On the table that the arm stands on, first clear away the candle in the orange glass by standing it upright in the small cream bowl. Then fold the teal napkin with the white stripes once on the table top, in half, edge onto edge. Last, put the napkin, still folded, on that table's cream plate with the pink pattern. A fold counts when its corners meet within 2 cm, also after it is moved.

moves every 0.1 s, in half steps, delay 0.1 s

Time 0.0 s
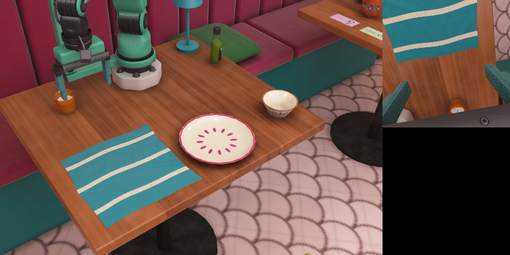C540 R435655476500600500419500441110

hold
R499506508500508500500
R495514520500520500500
R490528541500536500500
R488542561500548500500
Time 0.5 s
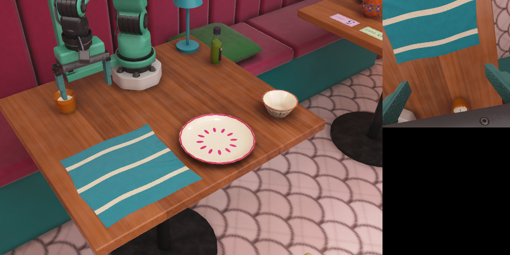C540 R434656477500600500416500446110

R483554579500556500500
R482564592500562500500
R479570598500566500500
R479574600500568500500
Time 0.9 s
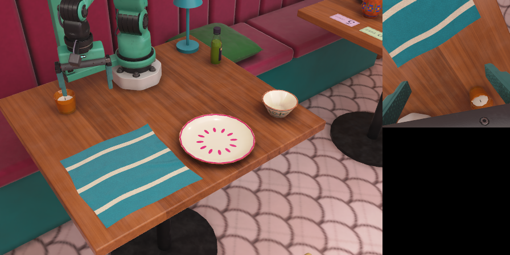C540 R432665490500600499403500476110

R479578596502568500500
R478580590502566500500
R480576578502562500500
R480570562500554500500
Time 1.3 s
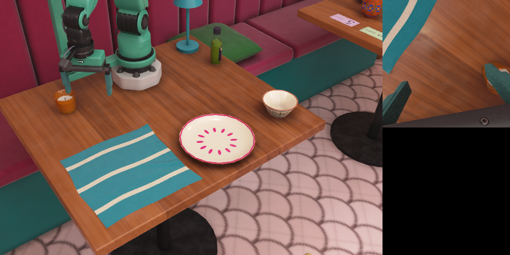C540 R428678506500600500401500514110

R484558544500542500500
R488546531500528500500
R491530519500516500500
hold
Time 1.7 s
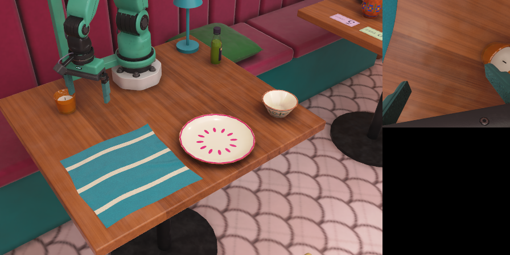C540 R425688513500600500407500537110

hold
R500502500
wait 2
R500502500
R500506500500502500500
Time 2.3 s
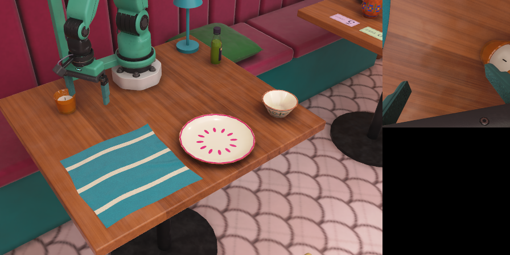C540 R425689514500600500408500538110

R500510502
R500512502
R500514502
R500514500
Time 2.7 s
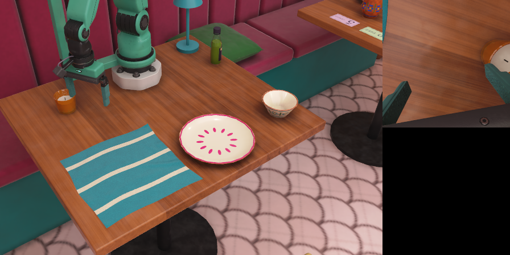C540 R425690514500600500408500539110

R500512500
R500510500
hold
R500504500
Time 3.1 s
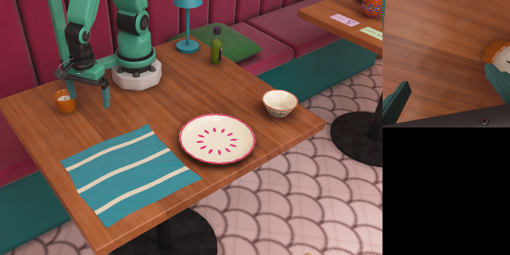C540 R425693514500600500408500539110

R500504500
hold
hold
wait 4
R499502496500506500500
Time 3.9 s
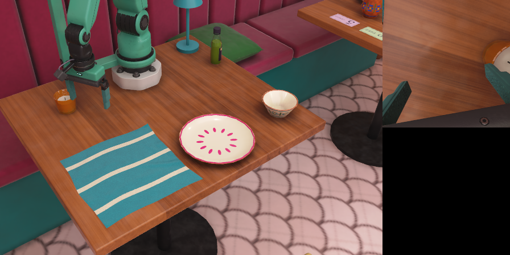C540 R425693514500600500408500539110

R499502490500514500500
R496502483500522500500
R495502479500528500500
R493502475500532500500
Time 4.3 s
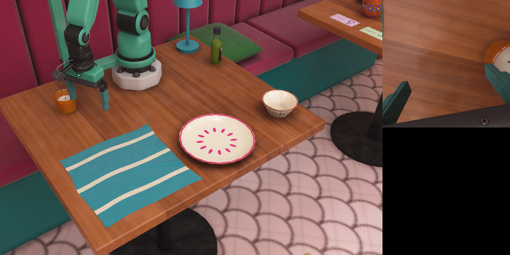C540 R425693513500600500412500547110

R492502473500538500500
R488502470500540500500
R486502470500542500500
R484500470500544500500
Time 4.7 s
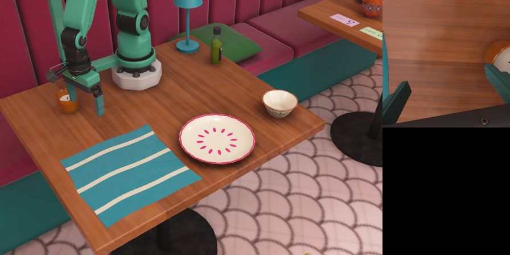C540 R423693508500600500423500564110

R483502474500542500500
R481500475500540500500
R483500480500536500500
R484500482500530500500
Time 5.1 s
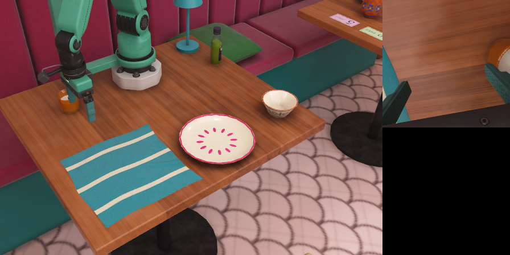C540 R420693504500600500441500580110

R488500486500524500500
hold
hold
hold
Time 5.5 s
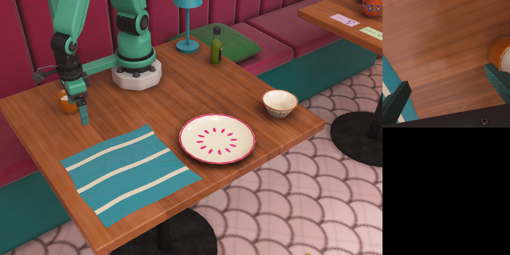C540 R418693502500600501451500587110

hold
R503496506498490500500
R508492513498480500500
R513492522500468500500
R516494528500458500500
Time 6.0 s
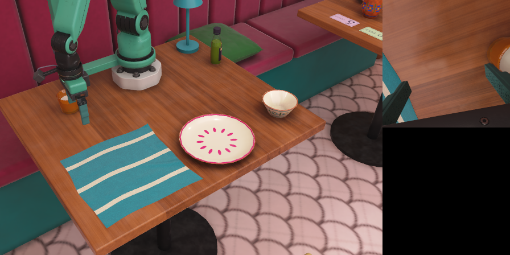C540 R419693503500600500448500585110

R518496533500452500500
R520500535500448500500
R518500535500448500500
R518500535500448500500
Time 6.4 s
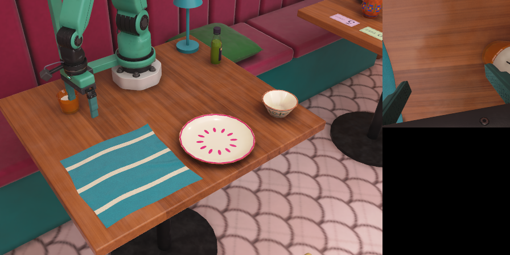C540 R422692507500600500428500570110

R518500535500450500500
R518502533500452500500
R515504526500462500500
R512506520500470500500
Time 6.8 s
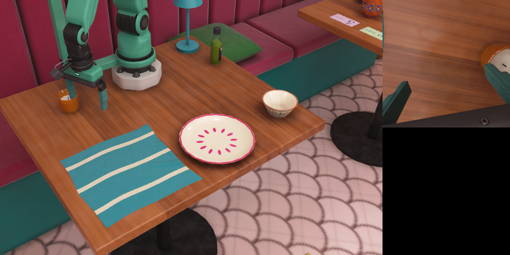C540 R424692513500600500411500546110

R507506511
hold
R502504500500500500500
R501502496500506500500
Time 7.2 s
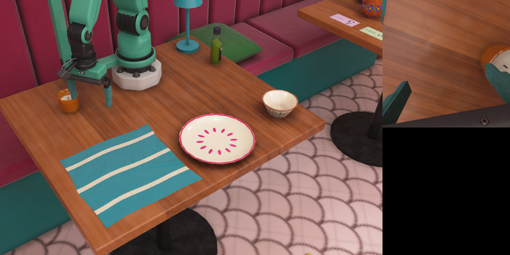C540 R426693516500600500406500534110

R499502490500514500500
R496502485500524500500
R495502479500532500500
R493502475500536500500
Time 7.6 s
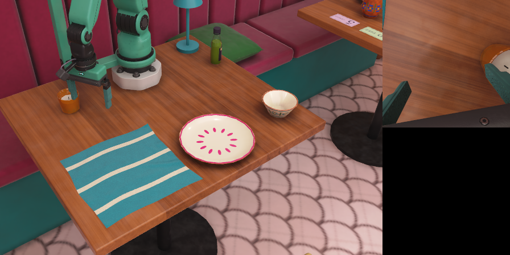C540 R426693514500600500408500540110

R492502473500540500500
R490502472500542500500
R488502472500542500500
R486502472500542500500
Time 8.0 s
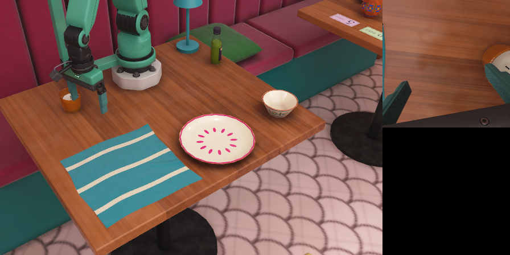C540 R425693510500600500419500558110

R485500476500540500500
R485500478500538500500
R486500482500532500500
R488500486500524500500
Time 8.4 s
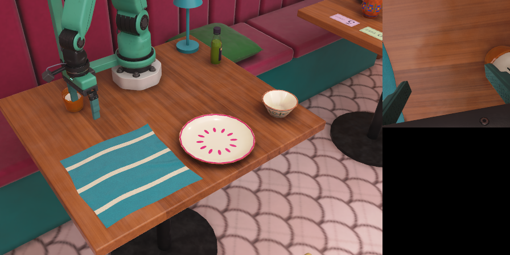C540 R422693506500600500435500576110

R493500491500516500500
R496496497500506500500
R501494504500496500500
R505490511500486500500
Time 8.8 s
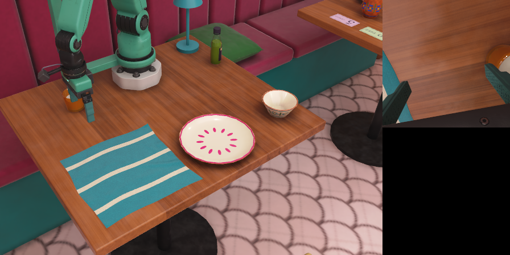C540 R421693505500600500443500582110

R511488522500474500500
R514486530502462498500
R517488537502456498500
R519490541502452498500
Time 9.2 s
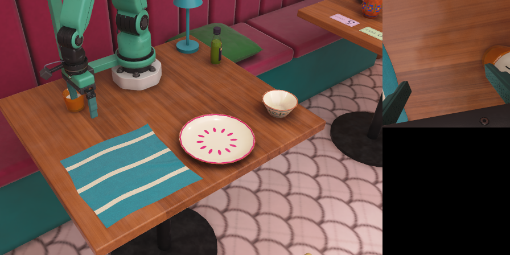C540 R422691507500600501434500575110

R519494539502454498500
R518498535502458498500
R514500528502466498500
R510500519502476498500
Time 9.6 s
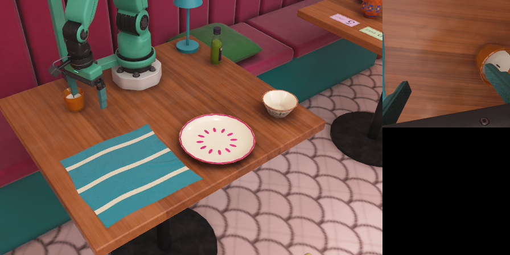C540 R425690514501600502417500555110

hold
R501500504500494500500
hold
hold
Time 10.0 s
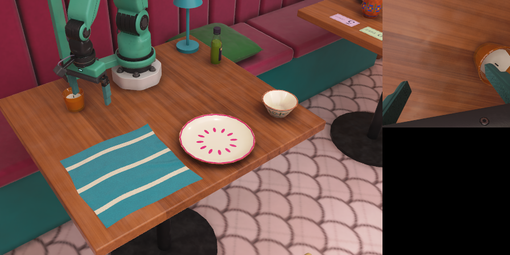C540 R426690516501600503411500546110

R500500500
hold
R502500502
R501502506
R503504508502502498500
R503506510
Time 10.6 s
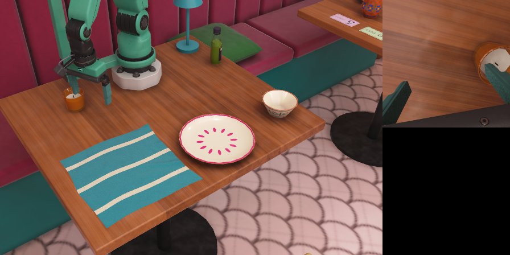C540 R427690517501600503411500546110

R503510508
R501512506
R502514502
R500514502
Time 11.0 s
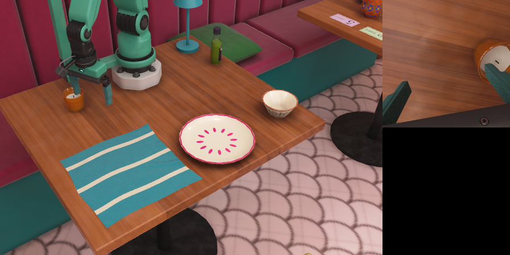C540 R427692518502600503411500546110

R500514500
R500514500
R500514500
R500514500
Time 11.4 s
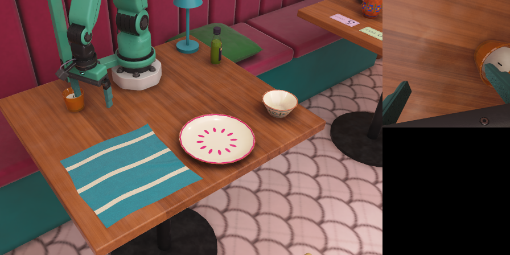C540 R427694518502600504411500546110

R500514500
R500514500
R500510500
R500506500
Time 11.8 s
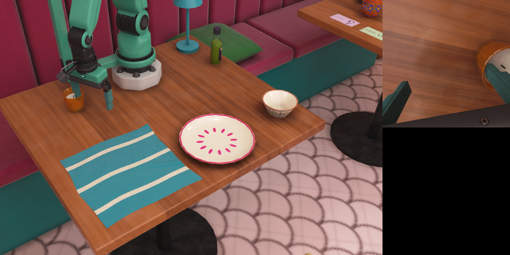C540 R427696518502600504411500546110

hold
hold
R500500500500500500482
hold
hold
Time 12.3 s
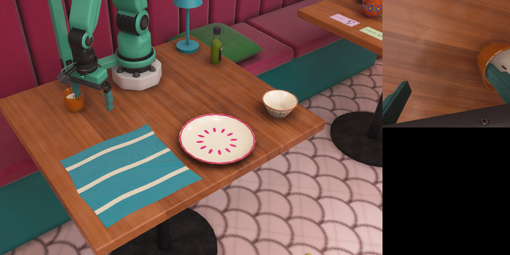C540 R427697518502600504411500546110

hold
hold
hold
R500500500500500500480
hold
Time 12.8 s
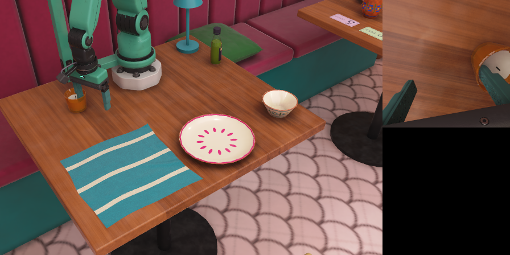C540 R427697518502600504411500546092

hold
hold
R500500500500500500480
hold
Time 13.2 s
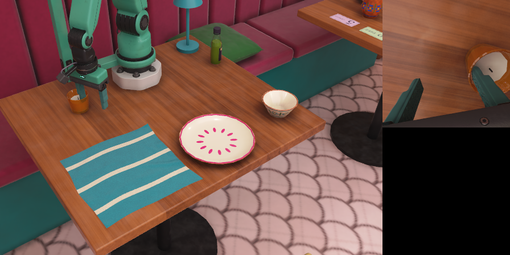C540 R427697518502600504411500546062

hold
hold
R500500500500500500480
hold
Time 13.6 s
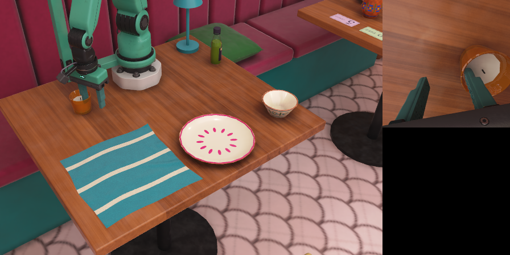C540 R427697518502600504411500547042

hold
hold
R500500500500500500480
hold
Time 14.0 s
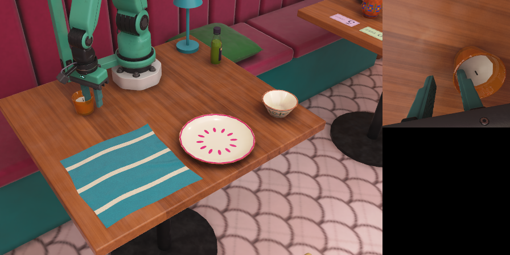C540 R427697518502600504411500546022

hold
hold
R500500500500500500488
hold
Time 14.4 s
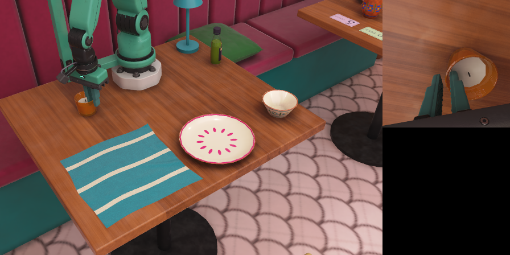C540 R427697518502600504411500546004

hold
hold
hold
hold
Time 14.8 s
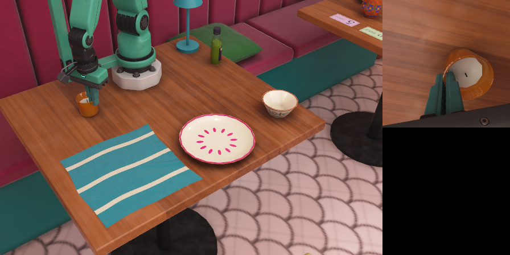C540 R427696518502600504412500547002

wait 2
R500486500
R507468493
R525446477
R548432456502500500500
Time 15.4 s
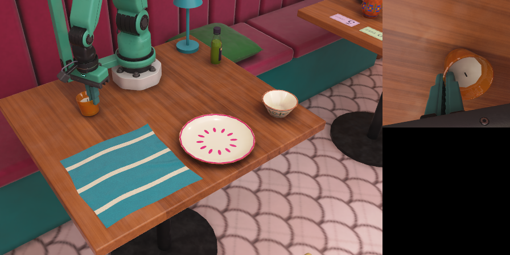C540 R428695518502600504411500546002

R573430437
R588436427502498502500
R603448423502498502500
R611458424502498502500
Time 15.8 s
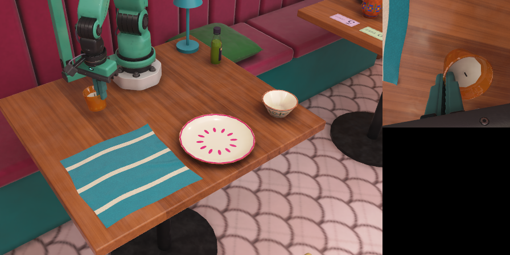C540 R438684509501600505411499546002

R620468433502498502500
R628474444502498502500
R635482457502498502500
R638486466501498504500
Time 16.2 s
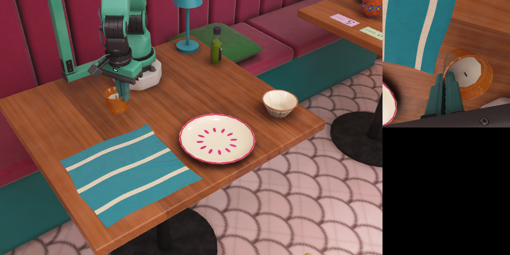C540 R457678497500600506411497545002

R640492476
R643496487501498504500
R644498497
R642500507499498504500
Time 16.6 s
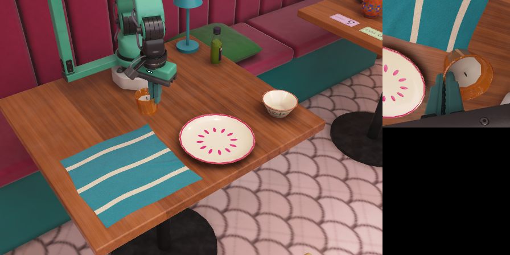C540 R480676493498600507410495544002

R640500521499498504500
R639502531499498504500
R638502543499498504500
R635502550499498504500
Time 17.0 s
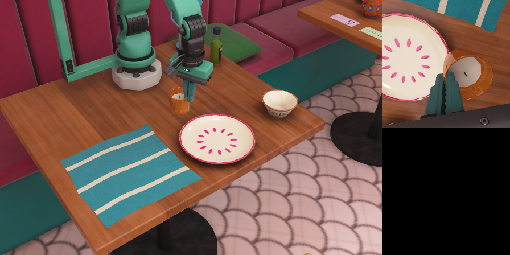C540 R503676495496600507410493543002

R631502560499498504500
R626502567499498504500
R621504575499498504500
R618504580497498504500
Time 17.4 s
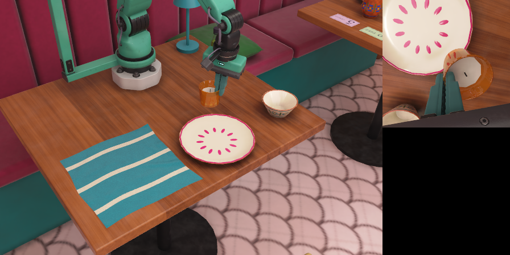C540 R525676505493600506410491542002

R616504582
R612502582497498504500
R599502574
R584502564
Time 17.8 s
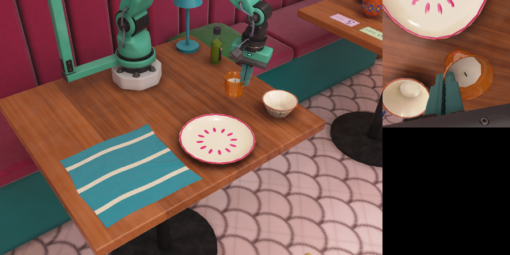C540 R544677518491599505410490542002

R566502549498500502500
R548502535
R528502520
R513500510
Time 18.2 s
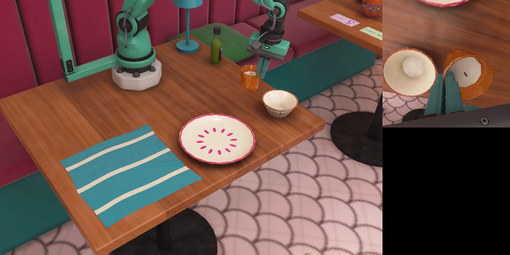C540 R556677527490599504410489541002

hold
hold
hold
R515500492
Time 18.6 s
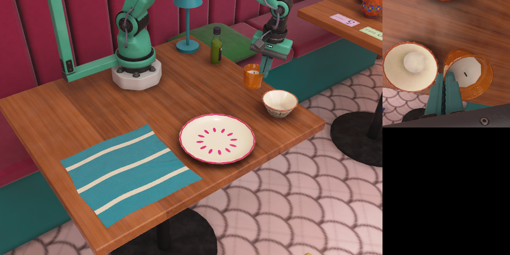C540 R558677528490599504410489541002

R530502484
R550504472
R565508466
R574512461
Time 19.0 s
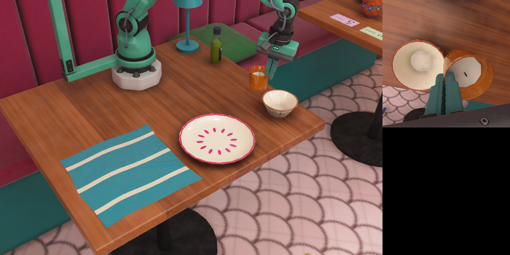C540 R563678525490599504410489541002

R576520462
R565534466
R552548473
R533556482
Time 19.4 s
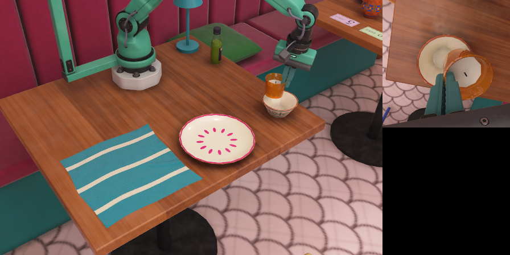C540 R575682519490599504410489541002

R519558490
R509552495
R504544499
R500532500
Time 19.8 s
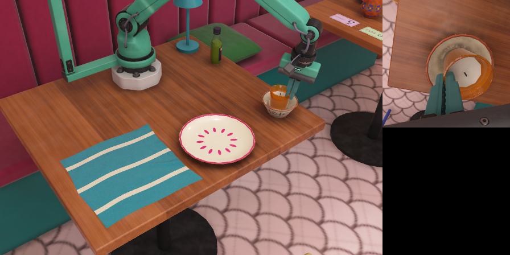C540 R578691518490599504410489541002

R500524500500500500500
hold
R498508500
hold
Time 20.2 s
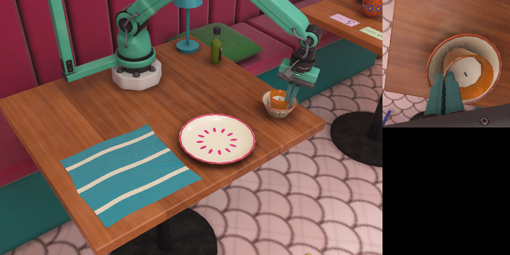C540 R579695518490599504410489541002

hold
hold
R500500502500500500511
R498500502
hold
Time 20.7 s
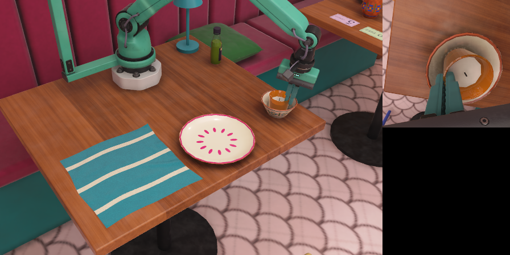C540 R578695517490599504410489542010

R498496502
R498486502
R498470502
R494448499
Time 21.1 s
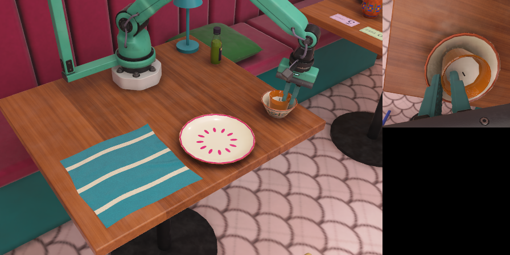C540 R578694518490599504410489542013

R484432498
R459430492
R431440489502498500500
R405462485502488498500
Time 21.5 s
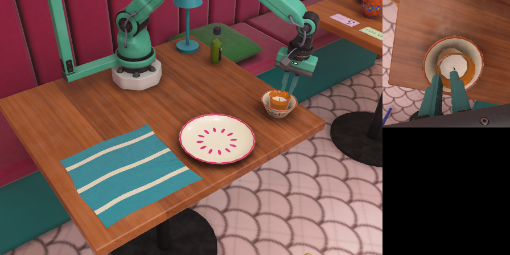C540 R574683517491599504410490541013

R393482484504474499500
R387494483504458497500
R385498483505446495500
R385500483505434493500
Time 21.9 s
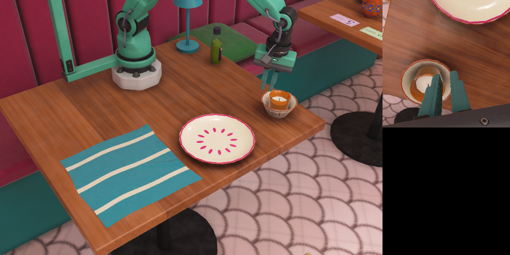C540 R557680514492600505404491527013

R385500483507426493500
R385502483507418493500
R385502483507412493503
R385502483505408493500
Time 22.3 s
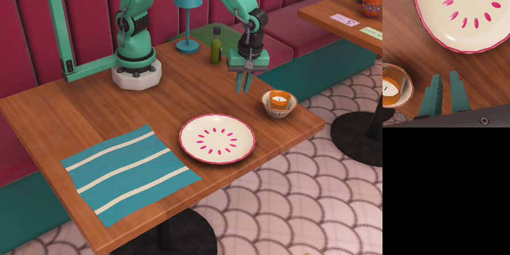C540 R538680511494600505401495485013

R387500483505404493504
R389500483503404492500
R393500484503404492500
R397500484503406492500
